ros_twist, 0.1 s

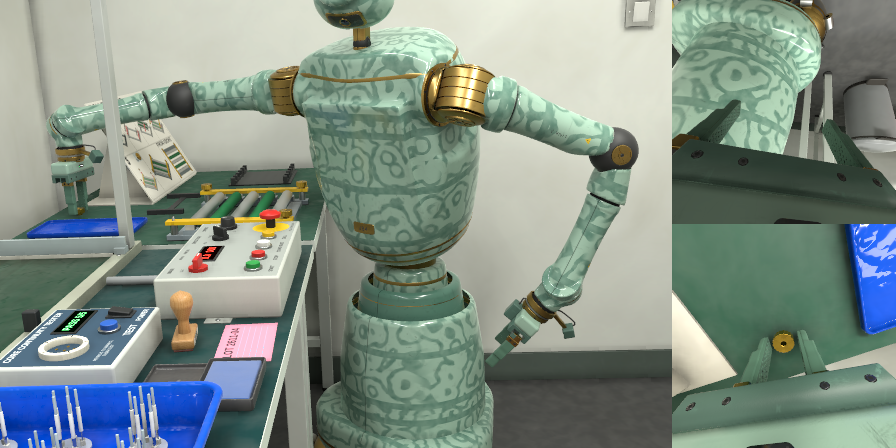R 493 -654 778, 0 0 -100, 87 50 0, 36. L 28 258 485, 23 -59 -78, 93 37 -1, 110. Base. Camera 1315 1020 1165, -70 -67 -25, -68 73 -4

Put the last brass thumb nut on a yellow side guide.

right_twist: {linear: {x: -0.003, y: 0.000, z: -0.004}, angular: {x: 0.00, y: 0.00, z: 0.00}}
right_gripper: {position: 0.036}
left_twist: {linear: {x: 0.000, y: 0.000, z: 0.000}, angular: {x: 0.00, y: 0.00, z: 0.00}}
left_gripper: {position: 0.110}
cmd_vel: {linear: {x: 0.000, y: 0.000}, angular: {z: 0.00}}
